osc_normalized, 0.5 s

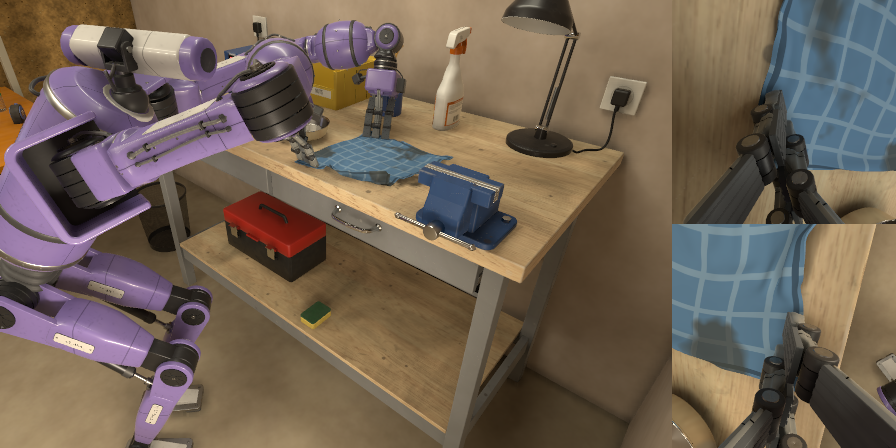R 504 117 917, 25 19 -95, -72 -61 -32, 0. L 698 270 917, -14 -35 -93, -34 -86 38, 0. Camera 517 -917 1397, 5 83 -55, 100 -6 0

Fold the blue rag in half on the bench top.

[-0.091, -0.076, 0.000, 0.000, 0.000, 0.000, 1.00, 0.000, 0.000, 0.000, 0.000, 0.000, 0.000, 0.99]
